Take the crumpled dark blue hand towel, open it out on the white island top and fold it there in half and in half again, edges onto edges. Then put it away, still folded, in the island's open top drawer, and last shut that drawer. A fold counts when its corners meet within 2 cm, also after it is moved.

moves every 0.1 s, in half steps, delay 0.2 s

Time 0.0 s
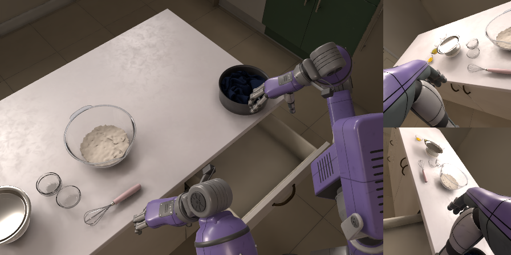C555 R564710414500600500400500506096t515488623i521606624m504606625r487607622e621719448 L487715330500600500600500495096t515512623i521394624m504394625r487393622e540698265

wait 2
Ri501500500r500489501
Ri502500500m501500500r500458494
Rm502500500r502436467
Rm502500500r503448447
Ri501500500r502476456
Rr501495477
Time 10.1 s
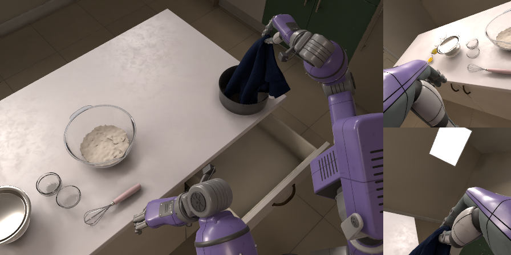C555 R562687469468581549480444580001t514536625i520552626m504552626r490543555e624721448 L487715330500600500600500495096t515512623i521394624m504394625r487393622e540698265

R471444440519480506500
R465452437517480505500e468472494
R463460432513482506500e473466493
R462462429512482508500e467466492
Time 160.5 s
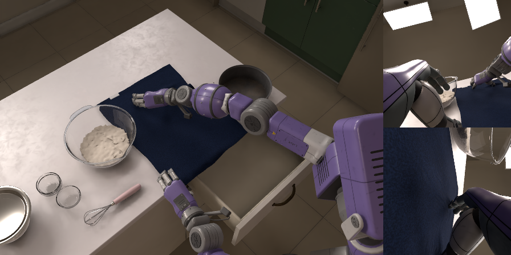C555 R462780482471562573406495467096t515492622i521609623m504607625r488607622e557726419 L492751375485570570562562451060t515491625i521416625m504415625r488415621e539748260

Ri500498501
Ri500498501
hold
hold
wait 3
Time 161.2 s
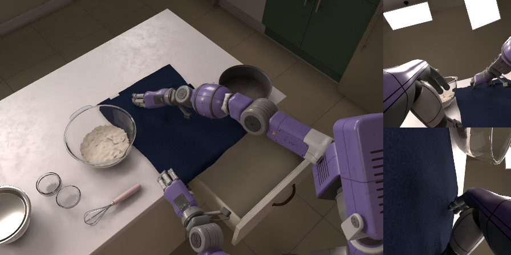C555 R462780482471562573406495467096t515491622i521605624m504607625r488607622e557726419 L492751375485570570562562451060t515491625i521416625m504415625r488415621e539748260

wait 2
Ri500499500
hold
Ri500499500
Ri500497500
Ri500496501
Ri500494502
Ri500493502
Ri500493502
Ri500494501
Ri500495501
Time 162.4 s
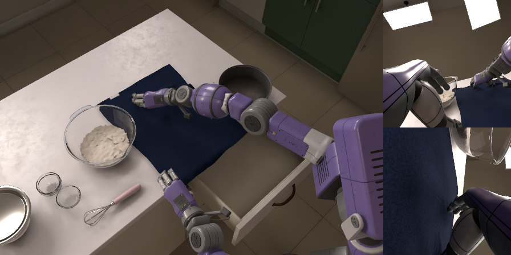C555 R462780482471562573406495467096t515491622i521600625m504607625r488607622e557726419 L492751375485570570562562451060t515491625i521416625m504415625r488415621e539748260

hold
Ri501497501
Ri501498501
hold
Ri501499500
Ri501501499
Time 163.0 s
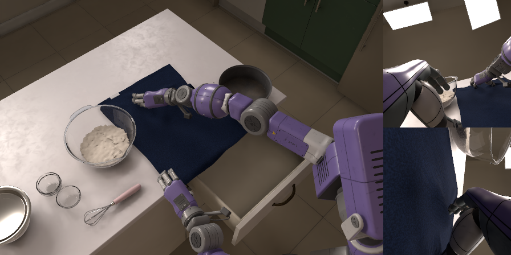C555 R462780482471562572406495467094t515491622i520595627m504607625r488607622e557726419 L492751375485570570562562451060t515491625i521416625m504415625r488415621e539748260

Ri501502499
Ri501501500
hold
Ri501499501
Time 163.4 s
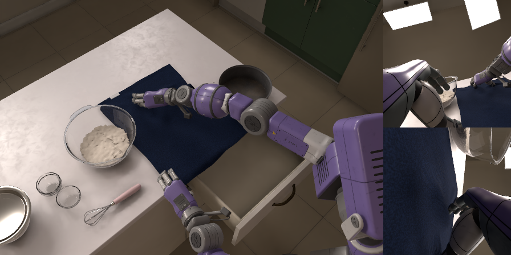C555 R462780482471562572406495467095t515491622i520596626m504607625r488607622e557726419 L492751375485570570562562451060t515491625i521416625m504415625r488415621e539748260

hold
Ri501500500
Ri502502499
Ri502503499
Ri502504499
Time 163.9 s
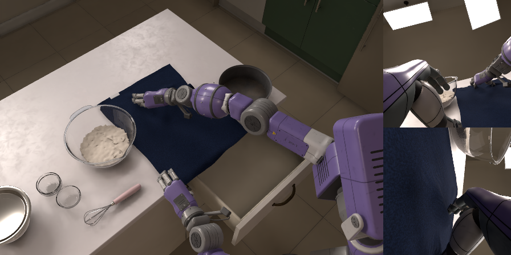C555 R462780482471562572406494467095t515491622i520596627m504607625r488607622e557726419 L492751375485570570562562451060t515491625i521416625m504415625r488415621e539748260

hold
hold
Ri501500500
Ri500499500
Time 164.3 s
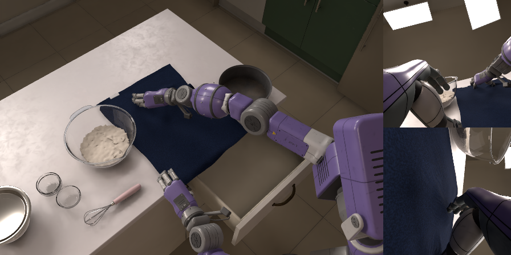C555 R462780482471562572406494467096t515491622i521599626m504607625r488607622e557726419 L492751375485570570562562451060t515491625i521416625m504415625r488415621e539748260

hold
Ri500498500
Ri500498501
Ri500497501
Ri500496501
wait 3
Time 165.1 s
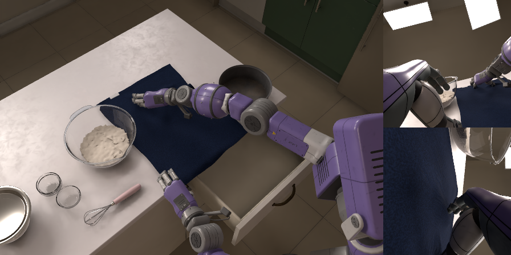C555 R462780482471562572406495467095t515491622i520596626m504607625r488607622e557726419 L492751375485570570562562451060t515491625i521416625m504415625r488415621e539748260

hold
hold
hold
hold
Ri501498500
hold
Ri501498500
Ri501498501
hold
Ri501497501
hold
hold
Ri501499500
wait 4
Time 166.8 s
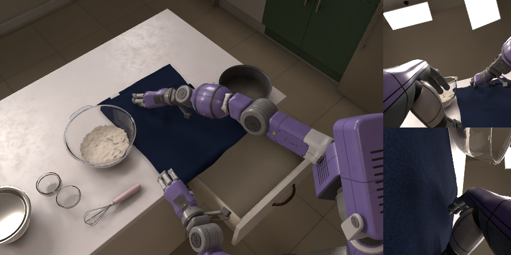C555 R462780482471562572406494467094t515491622i521595626m504607625r488607622e557726419 L492751375485570570562562451060t515491625i521416625m504415625r488415621e539748260

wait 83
R512466489492498498500t502506503i501496501m500498500r500498500
R523430474484496497500t500515503i500495500m500492500r500492500
R530420459472500504500t499517502i500493499m500487500r500488500
R530442451457508510500t498512500m500487500r500490499
R525458441436514516500t499506499i500495499m500487500r500490499
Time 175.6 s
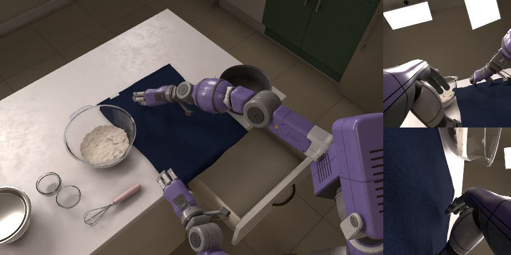C555 R464774479470566569406494466086t517496624i521592627m504604625r488604622e559715421 L492752375485570570562562451060t515491625i521416625m504415625r488415621e539748260

R522468431421520519500t500501499i500498499m500490500r499489500
R523472426412524518500t500501500i500498500m500495500r499495500
R526470424408526519500t500503500i500498500m500499500r500495500
R528464425404528518500t500501500i500499500m500498500
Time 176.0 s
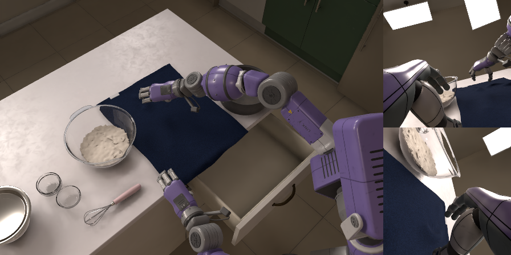C555 R469765466467586540406473481062t515509624i521585626m504588625r488590621e568699424 L492752375485570570562562451060t515491625i521416625m504415625r488415621e539748260

R529460429403528515500
R530454432400528512500t500499500
R530450438398528512500t500499500
R531442447396528511500
